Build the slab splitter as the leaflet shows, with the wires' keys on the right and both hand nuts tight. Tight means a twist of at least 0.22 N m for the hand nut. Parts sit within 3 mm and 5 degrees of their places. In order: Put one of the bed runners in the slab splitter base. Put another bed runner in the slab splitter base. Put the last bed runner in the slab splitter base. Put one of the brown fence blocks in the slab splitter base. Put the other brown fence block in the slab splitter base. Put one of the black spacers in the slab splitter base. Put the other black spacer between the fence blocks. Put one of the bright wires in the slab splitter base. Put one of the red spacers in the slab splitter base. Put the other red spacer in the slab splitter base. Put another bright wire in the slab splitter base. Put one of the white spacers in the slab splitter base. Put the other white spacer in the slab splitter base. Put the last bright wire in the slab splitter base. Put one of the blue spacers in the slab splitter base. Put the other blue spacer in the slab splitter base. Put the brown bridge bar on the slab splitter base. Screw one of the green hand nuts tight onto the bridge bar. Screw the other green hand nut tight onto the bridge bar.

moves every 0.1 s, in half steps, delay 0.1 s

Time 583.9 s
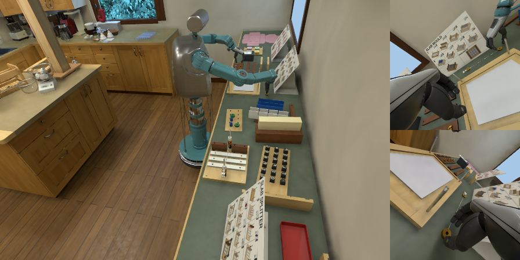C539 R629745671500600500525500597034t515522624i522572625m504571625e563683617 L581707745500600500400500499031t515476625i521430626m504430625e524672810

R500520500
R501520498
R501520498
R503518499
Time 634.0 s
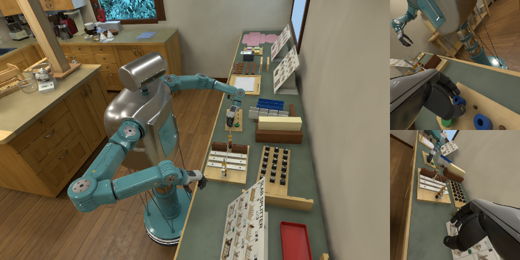C539 R482701403501600500586499550033t515523624i522570625m504571625e395649365 L542747571500600500553500584024t515473624i521434625m504434625e494677604

Lt500497500i500505500m500504500
Lt500497500i500505500m500504500
Lt500501500i500501500m500504500
Lm500504500
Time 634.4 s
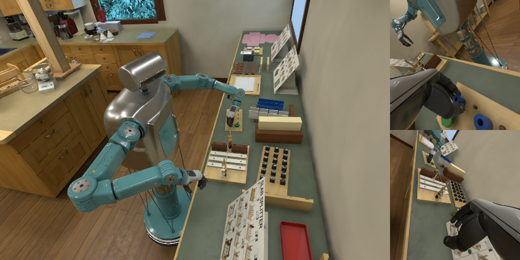C539 R482701403501600500586499550033t515523624i522570625m504571625e395649365 L542747571500600500553500584017t515471624i521439626m504438625e494677604

Lm500504500
Lm500505500
Lt500497500i500503499m501500500
Lt501492498i500505498m500500499
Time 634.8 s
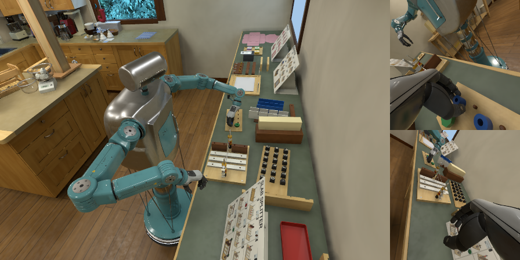C539 R482701403501600500586499550033t515523624i522570625m504571625e395649365 L542747571500600500553500584017t515473624i521439626m504442625e494677604

Lt501490498i500506498m500500499
Lt501490498m500502499
Lt501490498i499507498m500503499
Lt501489498i499508498
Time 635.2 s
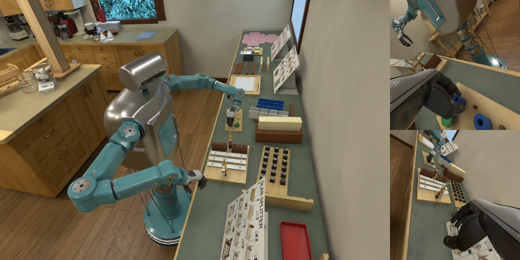C539 R482701403501600500586499550033t515523624i522570625m504571625e395649365 L542747571500600500553500584014t515471624i522440625m504442625e494677604

Lt501489497i499509497m500504498
L500498500
L502474501
L501444503
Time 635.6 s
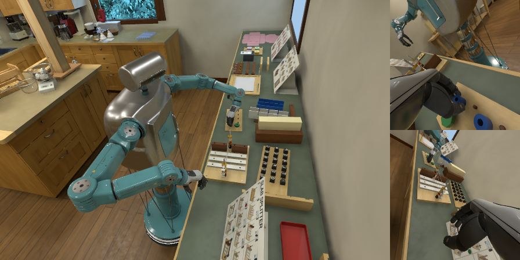C539 R482701403501600500586499550033t515523624i522570625m504571625e395649365 L542747571500600500553500584013t515470624i521441625m504443624e494677604

L499436502500498500500
L498442499500494500500
L499446497500482500500
L500448496499470502500
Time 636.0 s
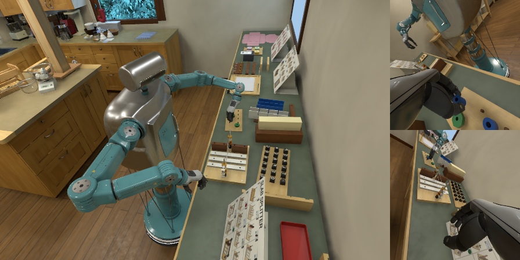C539 R482701403501600500586499550033t515523624i522570625m504571625e395649365 L542735571500600500552500586013t515470624i521441625m504443624e492672608

L499448493499466502500
L498448490500464500500
L499448488500464500500
L498450486497464501500
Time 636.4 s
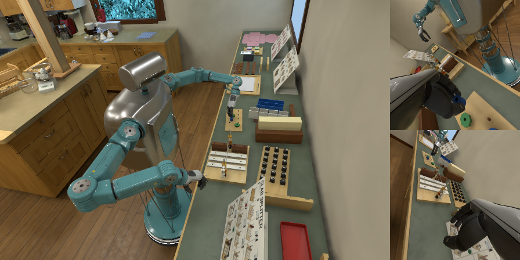C539 R482701403501600500586499550033t515523624i522570625m504571625e395649365 L541724570500600501530500595013t515470624i521441625m504443624e487667614

L497452483497464501500t501488497m500503500
L496454480500464500500
L495456476500466500500
L496458474500466500500t501486496i499510497m501503498
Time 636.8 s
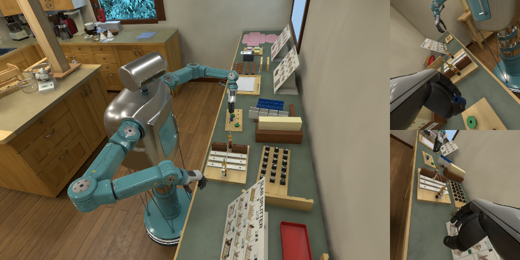C539 R482701403501600500586499550033t515523624i522570625m504571625e395649365 L541714566500600500504500600013t515470624i521441625m504443625e481662619

L495460472499464502500t501485496i499511497m501504498
L495462467497464501500t502483495i499512496
L495466463500464500500
L495470458500464500500
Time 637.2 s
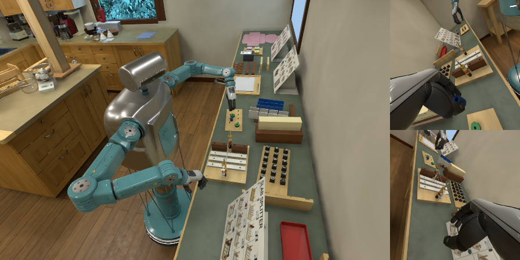C539 R482701403501600500586499550033t515523624i522570625m504571625e395649365 L540705560499600500478500598013t515470624i521441626m504443625e478659622

L494472456500464500500
L494476456499464502500
L493482453497464501500e511494494
L494488449498464499500e515496491
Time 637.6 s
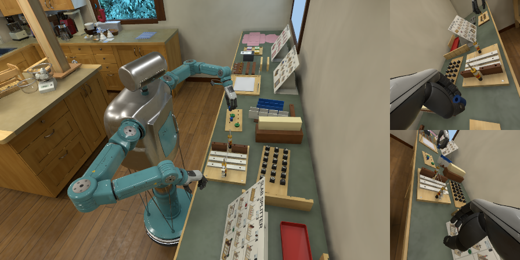C539 R482701403501600500586499550033t515523624i522570625m504571625e395649365 L538699551499600500453499588013t515470624i521441626m504443625e478658622

L492490448500466500500
L492494448499464502500
L493500447499464502500
L496502446500464500500
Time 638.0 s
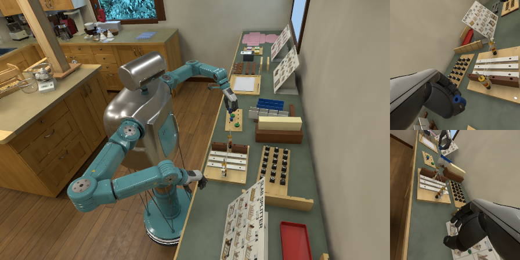C539 R482701403501600500586499550033t515523624i522570625m504571625e395649365 L537697540499600500432499573013t515470624i521441626m504443625e483658619

L495506447500464500500
L495508447498464499500
L494512449500464500500e550514452
L492514448500466500500
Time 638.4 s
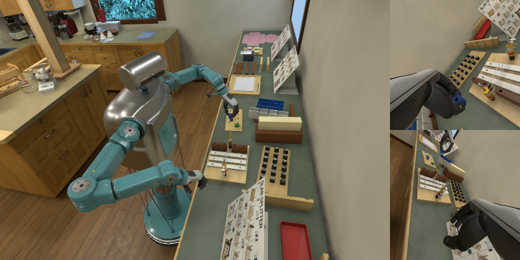C539 R482701403501600500586499550033t515523624i522570625m504571625e395649365 L536698529499600499415499553013t515470624i521441626m504443625e492662611

L494516449500472500500
L493520451500480500500
L494524454500490500500
L493526457
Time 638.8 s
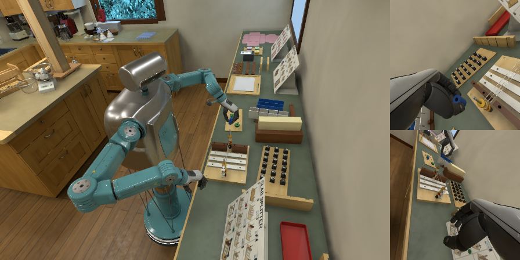C539 R482701403501600500586500550033t515523624i522570625m504571625e395649365 L534701518499600499406499534013t515470624i521441626m504443625e502666599

L494518473
L498506490
hold
hold
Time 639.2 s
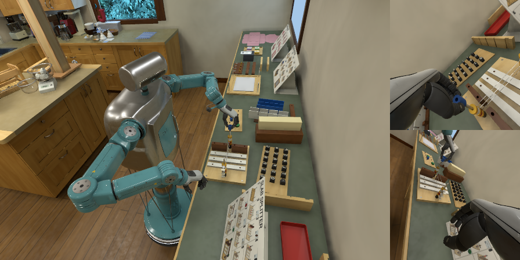C539 R482701403501600500586499550033t515523624i522570625m504571625e395649365 L533705512499600499406499533013t515470624i521441626m504443625e505669594

L500500500
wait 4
L499502502498500499500
L499506502496500498500
L501506503496500498500
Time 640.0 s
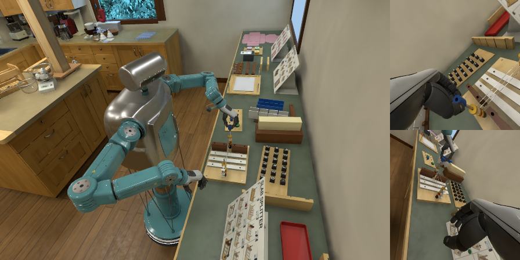C539 R482701403501600500586499550033t515523624i522570625m504571625e395649365 L533705512499600498406500533013t515470624i521441626m504443625e504669594

L501506503496500498500
L499504502
hold
hold
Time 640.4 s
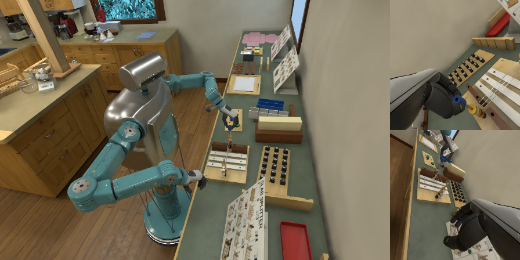C539 R482701403501600500586499550033t515523624i522570625m504571625e395649365 L533706513500600496406502533013t515470624i521441626m504443625e503669596

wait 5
L500502500
L500504500
L500506500
L500506500
L500506500
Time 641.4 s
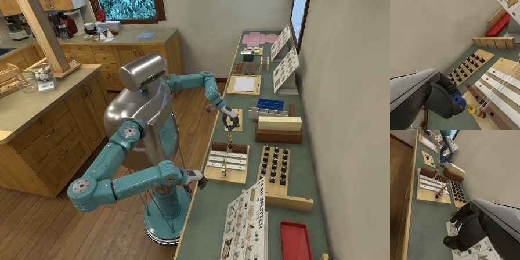C539 R482701403501600500586499550033t515523624i522570625m504571625e395649365 L533707513500600496406502533013t515470624i521441626m504443625e503670596

L500506500
hold
hold
hold
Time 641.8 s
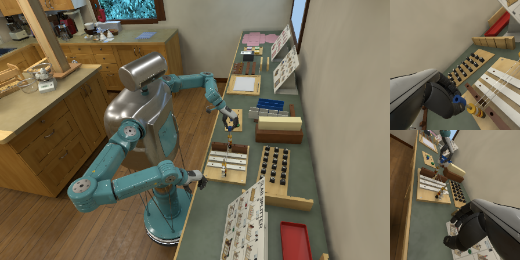C539 R482701403501600500586499550033t515523624i522570625m504571625e395649365 L533708513500600496406502533013t515470624i521441626m504443625e503670596

Lt504483495
hold
hold
hold
hold
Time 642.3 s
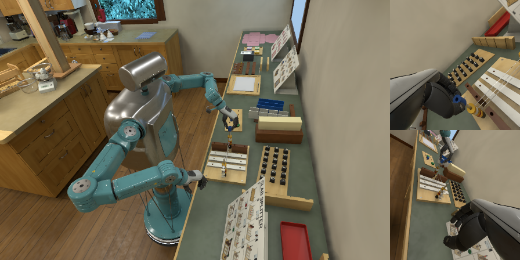C539 R482701403501600500586499550033t515523624i522570625m504571625e395649365 L533708513500600496406502533013t516470624i521441626m504443625e503670596

L500506500
L500510500
L499512502
L501512503t501486496i499510496m500503499
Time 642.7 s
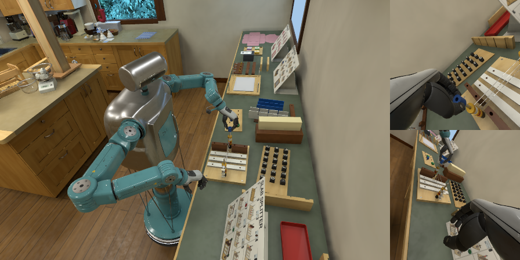C539 R482701403501600500586499550033t515523624i522570625m504571625e395649365 L533709513500600496406502533013t516470624i521441626m504443625e503671596

Lt501484495i499512496
L500502500
hold
Lm500504498
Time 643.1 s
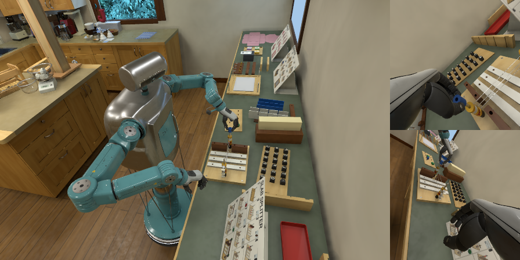C539 R482701403501600500586499550033t515523624i522570625m504571625e395649365 L534711513500600496406502533013t515470624i521440626m504443625e502671596

hold
hold
hold
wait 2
L500516500
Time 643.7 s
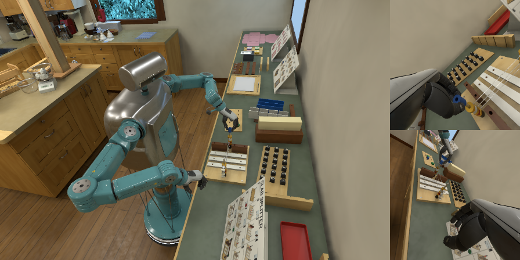C539 R482701403501600500586499550033t515523624i522570625m504571625e395649365 L533711513500600496406502533013t515470624i521440626m504443625e502671596

L499534502
L497542501
L499536502
L497524501
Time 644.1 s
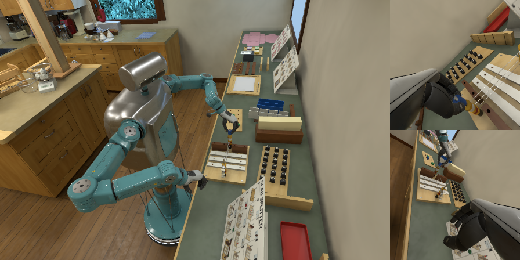C539 R482701403501600500586499550033t515523624i522570625m504571625e395649365 L533716513500600496406502533013t515470624i521440626m504443625e501674596

hold
hold
hold
Lt500492498i500507498m500502499
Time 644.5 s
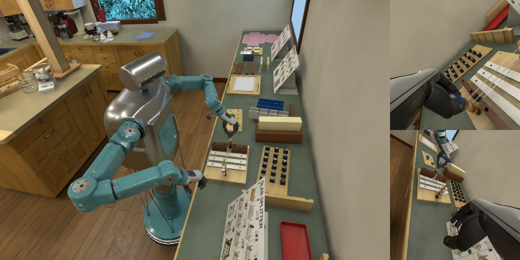C539 R482701403501600500586499550033t515523624i522570625m504571625e395649365 L533719513500600496406502533013t515470624i521440626m504443625e501676597

Lt500501500i500501500m500501500
Li500499500m500499500
Lt500502500i500499500m500498500
Lt500502500i500498500m500498500
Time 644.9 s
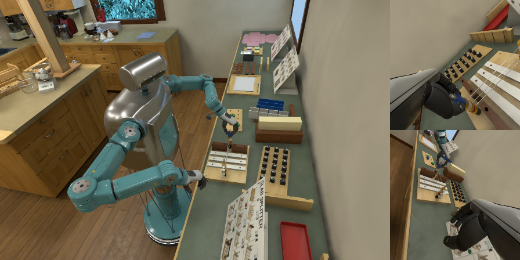C539 R482701403501600500586499550033t515523624i522570625m504571625e395649365 L533719513500600496406502533016t515471624i521438626m504442626e501676597

Lt500503500i500498500m500497500
Lt500507500i499490499m500490500
Lt500505500i500491499
Lt500502500i500495499
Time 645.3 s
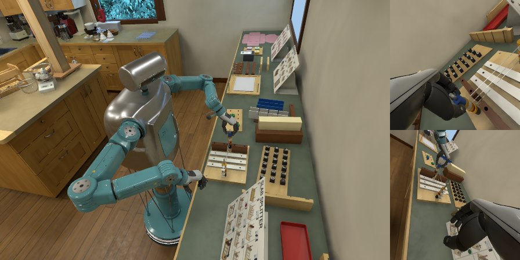C539 R482701403501600500586499550033t515523624i522570625m504571625e395649365 L533719513500600496406501533027t515476624i521432626m504435625e500676597

hold
L502488501e504488502
L500466500i500501500e506478501
L500452500
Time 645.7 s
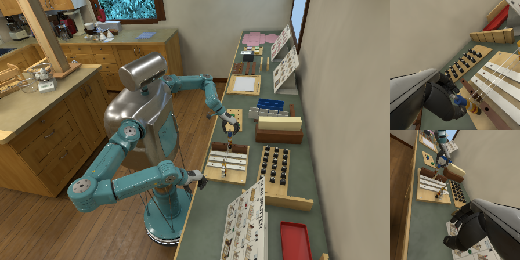C539 R482701403501600500586499550033t515523624i522570625m504571625e395649365 L533718513500600496406501533031t515477624i521430625m504431626e501675597

L501446498
L501458498
L501480498
hold
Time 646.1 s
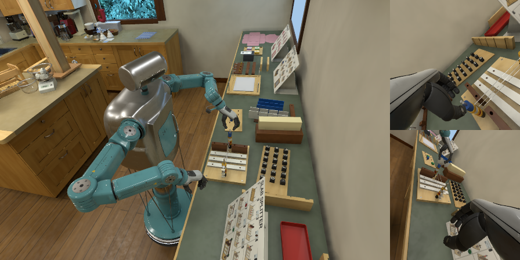C539 R482701403501600500586499550033t515523624i522570625m504571625e395649365 L533708513500600496406502533031t515476624i521430625m504430626e502670596

L500500500
hold
L502488516
L505468544500498500500
L508460569
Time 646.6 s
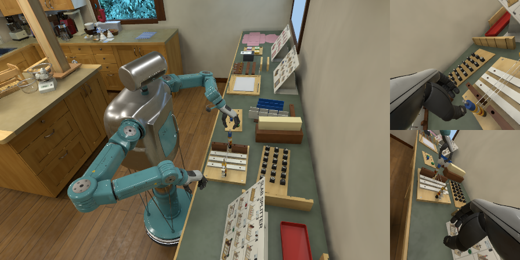C539 R482701403501600500586499550033t515523624i522570625m504571625e395649365 L534706515500600496406502533031t515476624i521430625m504430626e502669597

L509468583501498498500
L510482586503498499500
L509494587502496501500
L511502588
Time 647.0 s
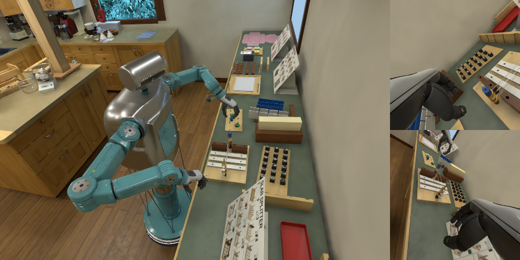C539 R482701403501600500586499550033t515523624i522570625m504571625e395649365 L535700533501600497405502531031t515476624i521430625m504430626e492663610

L513510589502496501500
L515516590
L514522587502498501500
L514528587502496501500
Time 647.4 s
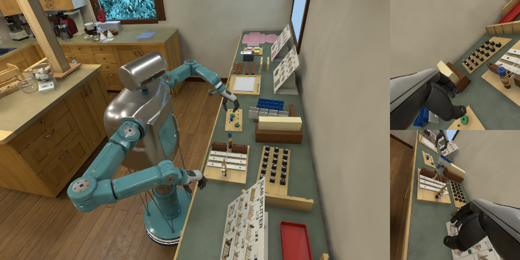C539 R482701403501600500586499550033t515523624i522570625m504571625e395649365 L538703552501600498404501529031t515476624i521430625m504430626e478658622

L513534584
L513540583501496498500
L514546576
L515554570502498501500
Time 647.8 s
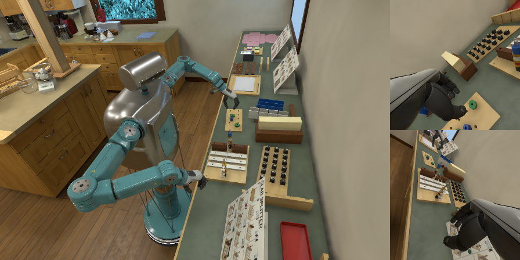C539 R482701403501600500586499550033t515523624i522570625m504571625e395649365 L541710570501600498404501527031t515476624i521430625m504430626e466653627

L514564563502496501500
L513570554503496499500
L509574543
L507580529502498501500
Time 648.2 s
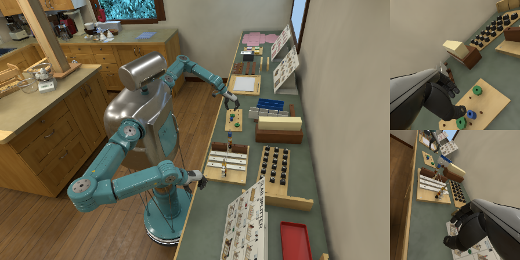C539 R482701403501600500586499550033t515523624i522570625m504571625e395649365 L544724582501600500403501525031t515476624i521430625m504430626e463652628

L503588517
L501572507
L501534503
hold
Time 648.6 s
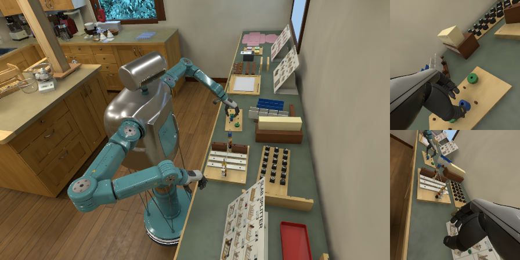C539 R482701403501600500586499550033t515523624i522570625m504571625e395649365 L544740586500600500403500524031t515476624i521430625m504430626e467657627

L500500500
hold
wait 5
L500508500
L499516502
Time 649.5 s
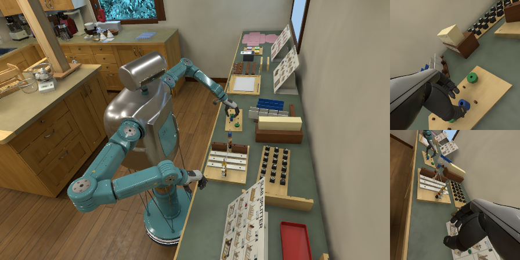C539 R482701403501600500586499550033t515523624i522570625m504571625e395649365 L545740586500600500403500524031t515476624i521430625m504430626e467657626

L499522502
L501522503
L502522501
L502522501
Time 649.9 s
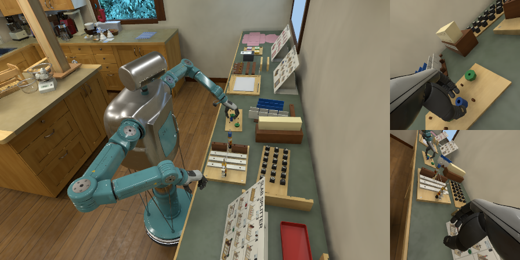C539 R482701403501600500586499550033t515523624i522570625m504571625e395649365 L544744586500600500403500524031t515476624i521430625m504430626e468659626

L500514500
hold
hold
Lt500498500i500503500m500503500
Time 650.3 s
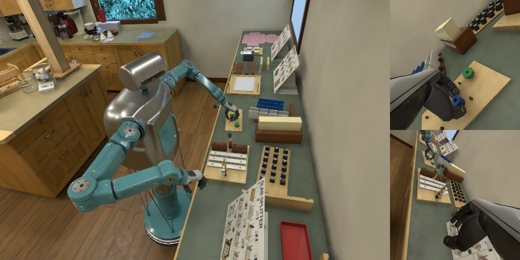C539 R482701403501600500586499550033t515523624i522570625m504571625e395649365 L545747586500600500403500524031t515476624i521430625m504430626e469660625

Lt500495500i500505500m500506500
Li500505500
Lt500496500i500505500m500506500
Lt500496500i500505500m500506500
Lt500496500i500505500m500506500
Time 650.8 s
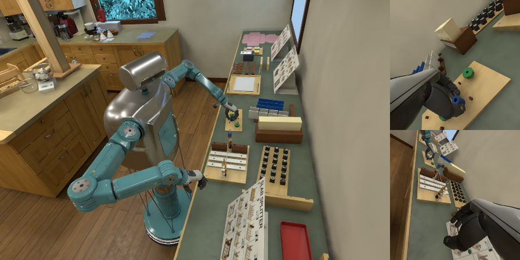C539 R482701403501600500586499550033t515523624i522570625m504571625e395649365 L545747586500600500403500524020t515472624i521436625m504437626e469660625

Lt500499500i500505500m500503500
Lt500501500i500505500m501500499
Lt500496499i500502499m501503499
Lt501489497i500504498m501505498
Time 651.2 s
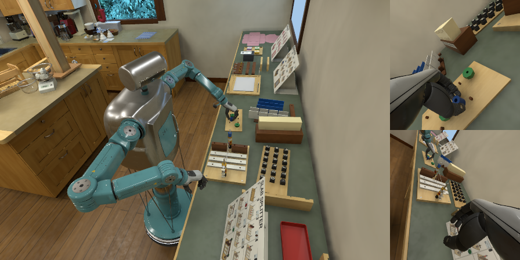C539 R482701403501600500586499550033t515523624i522570625m504571625e395649365 L545747586500600500403500524016t515472625i521441626m504440626e469660625

Lt501485496i500506497m500506498
hold
hold
hold
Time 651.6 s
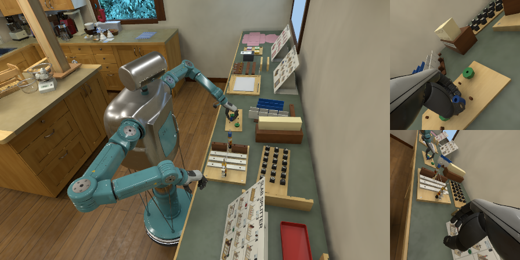C539 R482701403501600500586499550033t515523624i522570625m504571625e395649365 L545747586500600500403500524013t516469624i522441625m504440626e469660625

hold
hold
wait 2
L502472501
L502440501
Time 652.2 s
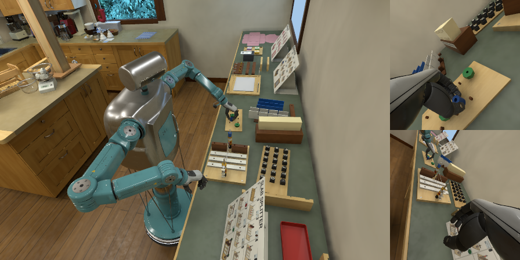C539 R482701403501600500586499550033t515523624i522570625m504571625e395649365 L545747586500600500403500524013t516469624i522442625m504440626e469660625

L500416500
L497408497500502500500
L498404490500506500500
L497404483500508500500t501487496i499507498m501507497
